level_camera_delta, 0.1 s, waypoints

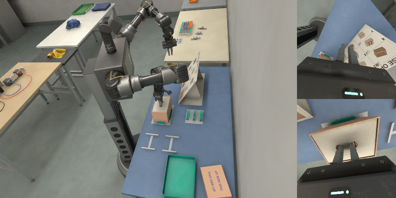R -91 1089 1076, -1 100 1, -24 1 -97, 20. L 29 925 1483, 0 100 0, 99 0 15, 12. Base. Camera 1222, -12 69 72, 99 17 0

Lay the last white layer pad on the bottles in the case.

R500501499499500502513 L500500500500501500500 B500500500
